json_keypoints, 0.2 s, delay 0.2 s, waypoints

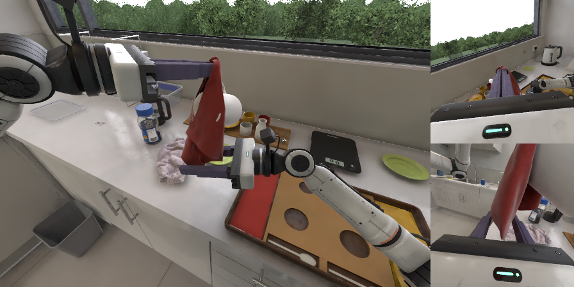R 473 47 156, 24 96 -17, 97 -24 0, 56. L 496 -13 375, 46 -88 -13, -89 -46 -4, 2. Base. Head -3 39. Camera 156 -5 468, 78 -4 -63, -5 -100 0
{"right": {"points": [444.5, -67.7, 176.2, 436.4, 56.4, 156.3, 510.1, 37.9, 156.4]}, "left": {"points": [440.3, 92.3, 391.5, 486.2, -18.0, 374.8, 506.0, -7.6, 375.8]}, "base": [0.0, 0.0, 0.000], "head": [-0.053, 0.680]}

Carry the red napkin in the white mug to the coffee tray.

{"right": {"points": [441.7, -97.7, 178.7, 433.2, 26.2, 158.6, 506.9, 8.0, 158.7]}, "left": {"points": [439.9, 92.3, 391.9, 487.0, -17.4, 375.7, 504.6, -8.1, 376.6]}, "base": [0.0, 0.0, 0.001], "head": [-0.064, 0.684]}
